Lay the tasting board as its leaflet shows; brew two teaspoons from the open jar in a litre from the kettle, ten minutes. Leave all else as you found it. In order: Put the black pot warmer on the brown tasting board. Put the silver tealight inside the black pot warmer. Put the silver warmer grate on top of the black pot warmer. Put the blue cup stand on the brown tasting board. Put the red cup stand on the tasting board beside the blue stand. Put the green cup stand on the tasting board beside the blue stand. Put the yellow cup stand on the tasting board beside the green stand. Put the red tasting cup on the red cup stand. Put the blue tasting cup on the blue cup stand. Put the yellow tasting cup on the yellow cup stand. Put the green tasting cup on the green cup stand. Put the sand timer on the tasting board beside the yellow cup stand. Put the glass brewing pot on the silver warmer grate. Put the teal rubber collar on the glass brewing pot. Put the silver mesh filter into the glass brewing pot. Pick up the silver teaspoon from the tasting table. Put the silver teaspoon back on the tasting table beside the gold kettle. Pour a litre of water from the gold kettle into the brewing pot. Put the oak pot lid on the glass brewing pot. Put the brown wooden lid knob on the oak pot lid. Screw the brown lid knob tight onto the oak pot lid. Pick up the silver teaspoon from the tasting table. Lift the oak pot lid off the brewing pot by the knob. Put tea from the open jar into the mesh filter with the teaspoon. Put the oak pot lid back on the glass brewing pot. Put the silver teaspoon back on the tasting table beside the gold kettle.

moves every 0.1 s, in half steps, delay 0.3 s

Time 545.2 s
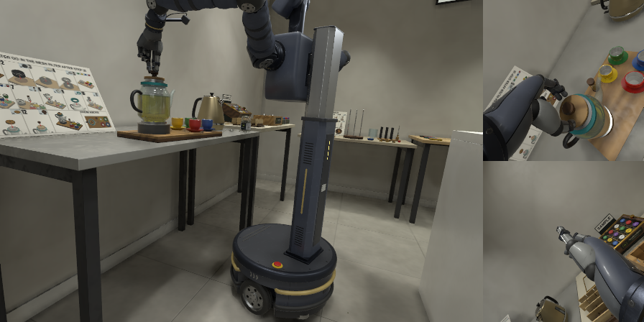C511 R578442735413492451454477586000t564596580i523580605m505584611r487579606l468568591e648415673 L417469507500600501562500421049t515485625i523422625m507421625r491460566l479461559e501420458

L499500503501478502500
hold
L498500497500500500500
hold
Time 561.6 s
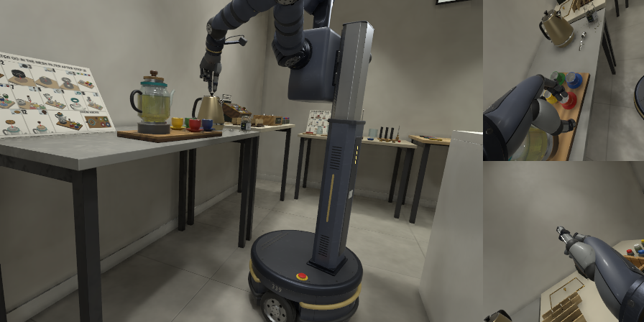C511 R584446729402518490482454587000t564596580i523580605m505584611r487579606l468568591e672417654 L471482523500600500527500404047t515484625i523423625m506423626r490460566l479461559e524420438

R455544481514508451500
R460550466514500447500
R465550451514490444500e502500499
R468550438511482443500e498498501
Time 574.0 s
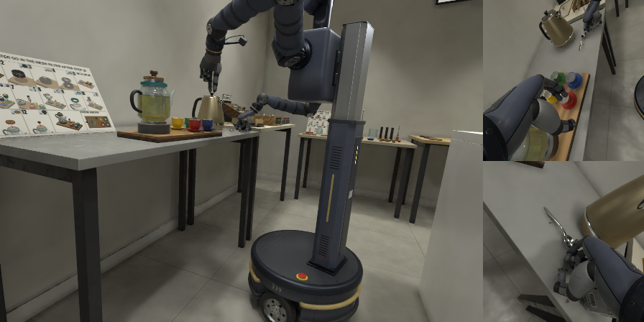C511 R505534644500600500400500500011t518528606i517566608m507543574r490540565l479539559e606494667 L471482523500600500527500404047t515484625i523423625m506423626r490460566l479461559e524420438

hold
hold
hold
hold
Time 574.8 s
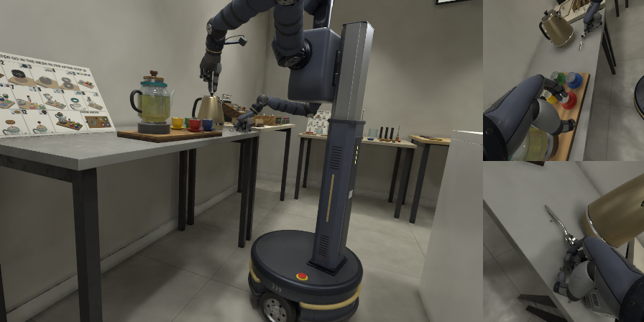C511 R505535644500600500400500500011t518528606i517566608m507543574r490540566l479539559e606495667 L471482523500600500527500404047t515484625i523423625m506423626r490460566l479461559e524420438

hold
hold
hold
hold
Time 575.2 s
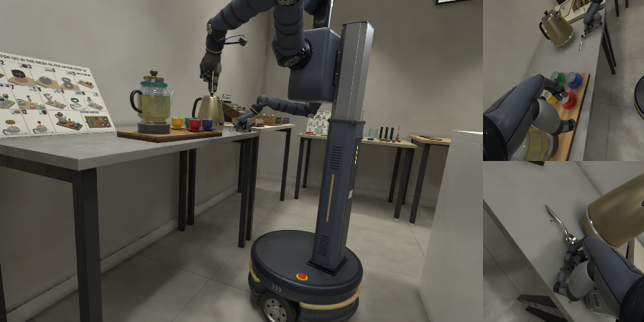C511 R505535644500600500400500500011t518528606i518565607m507543574r490540566l479539559e606495667 L471482523500600500527500404047t515484625i523423625m506423626r490460566l479461559e524420438

hold
Rt500505500i500496501
hold
hold
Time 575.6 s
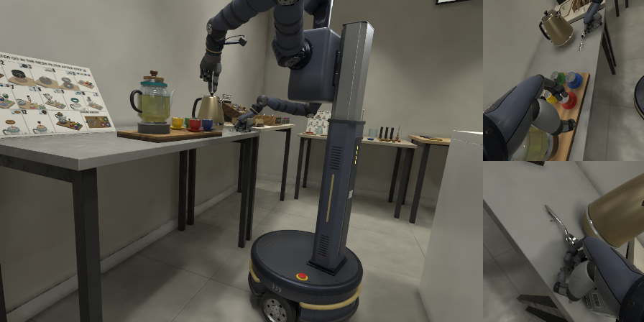C511 R505535644500600500400500500011t517528606i518565607m507543574r490540566l479539559e606495667 L471482523500600500526500404047t515484625i523423625m506423626r490460566l479461559e524420438

Rt501506497i501494497m500500499r500500499l500500499
Rt502514492i503486492m500500497r500500497l500500498
Rt502520488i504481488l501500497
Rt499495503i499505503m499500502r500500501l500500501
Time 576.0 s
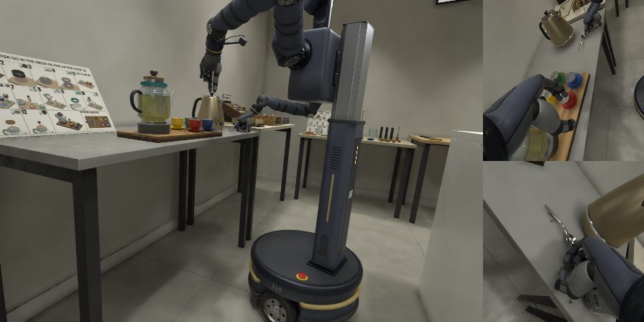C511 R505535644500600500400500500003t518534606i518561607m507543574r490540566l479539559e606495667 L471482522500600500527500404047t515484625i523423625m506423626r490460566l479461559e524420438

Rt499492504m499500502
Rt499492504i498508505m500500502
Rm500500501
Rt500498501i499503502
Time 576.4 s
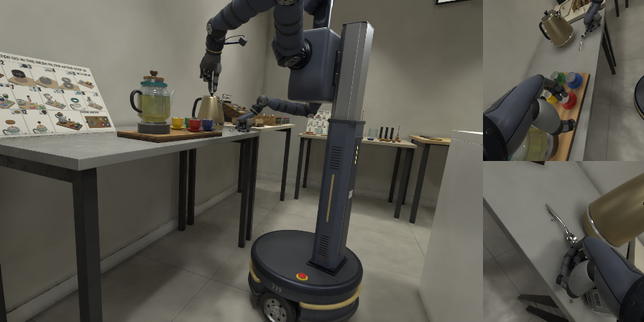C511 R505536644500600500400500500000t518540603i519555604m506543573r490540565l479539558e606495667 L471482523500600500526500404047t515484625i523423625m506423626r490460566l479461559e524420438

Ri499503502
Rt500501501i500500502
Rt500505498i500496499m500500499r500500499l500500499
Rt501511495i502491496m500500497r500500497l501500497
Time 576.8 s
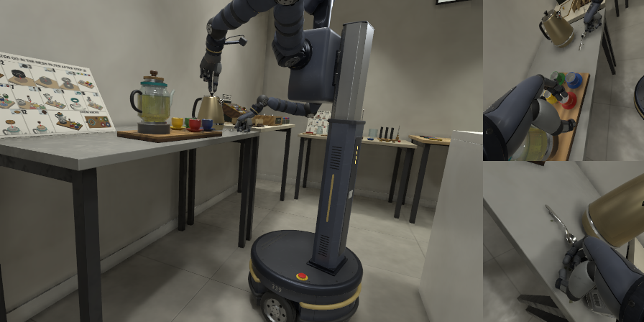C511 R505535644500600500400500500002t518534606i518560607m506543574r490540566l479539559e606495667 L471482522500600500526500404047t515484625i523423625m506423626r490460566l479461559e524420438

Rt502514492i503487493m500500497
R500502500t499497502i499503502m500500501r500500502l500500501
Rt499494503i497506503r500500502l500500502
Ri496506503r500500502
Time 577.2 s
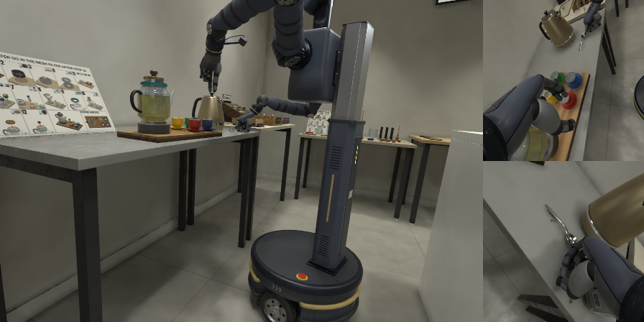C511 R505536644500600500400500500000t518541603i521553605m506543572r490540563l479539557e606495667 L471482523500600500527500404047t515484625i523423625m506423626r490460566l479461559e524420438

Ri498504502r500500501l500500501
R501502502i498503502
Rt500499501i498503502
hold
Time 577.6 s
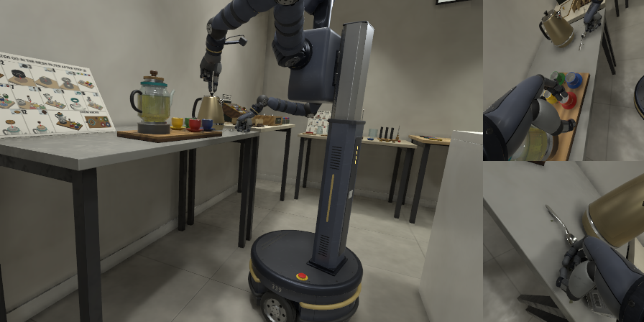C511 R505535644500600500400500500000t517536606i519557606m506543574r490540566l479539559e606495667 L471482522500600500527500404047t515484625i523423625m506423626r490460566l479461559e524420438

Ri498503502
hold
Rt500501500i499501502
Rt500504498i500498499r500500499
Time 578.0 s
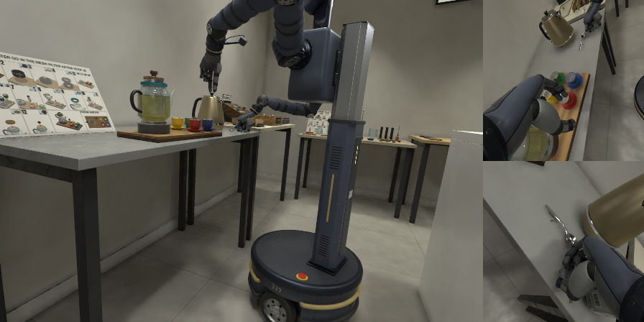C511 R505535644500600500400500500000t517536606i518558607m506543574r490540566l478539560e606495667 L471482522500600500527500404047t515484625i523423625m506423626r490460566l479461559e524420438

Rt501509495i501492496m500500497r500500497l501501498
Rt502514492i503487492l501500497
Rt502510494i502490494m500500497r500500497l501500497
R500498500t501509496i501492496m500500497r500500497l501500497
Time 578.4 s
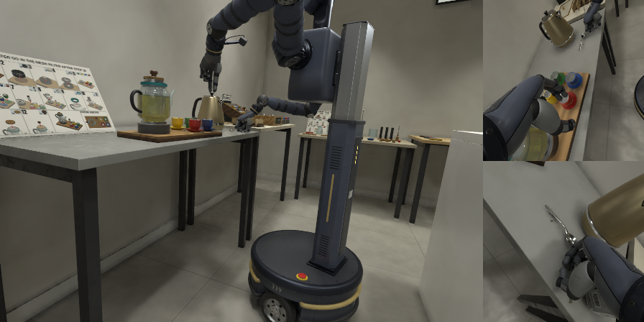C511 R505535644500600500400500500000t517538605i519557607m506543574r490540566l478539560e606495667 L471482522500600500527500404047t515484625i523423625m506423626r490460566l479461559e524420438

R500498500i501492497m500500497r500500497
Rt501509495m500500497r500500497l500500498
Ri502492496m500500497r500500497l500500498
Ri500492495m500500497l500500498
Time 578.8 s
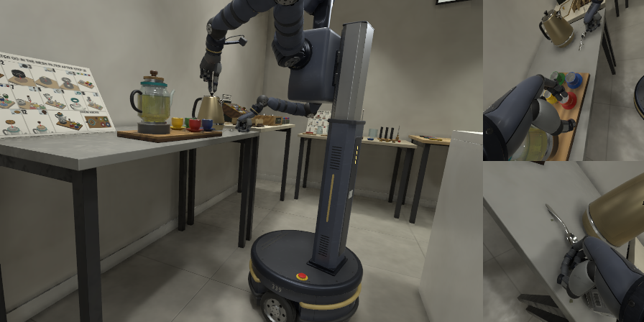C511 R505536644500600500400500500000t518542604i519553605m506543569r490540561l479539555e606495667 L471482523500600500526500404047t515484625i523423625m506423626r490460566l479461559e524420438

Rt500495502i499505502m500500506r500500504l500500504
Ri499505502
hold
Ri499503502m500501503r500500502l500500502
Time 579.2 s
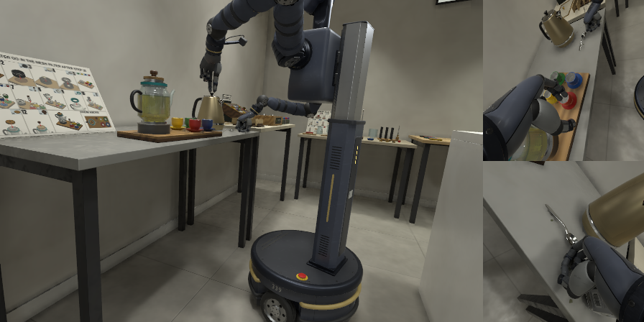C511 R505536644500600500400500500000t517542605i520552606m506543566r491540559l479539553e606495667 L471482523500600500527500404047t515484625i523423625m506423626r490460566l479461559e524420438

Ri499502502r500500502l500500502
hold
Rr500500502
R500498500
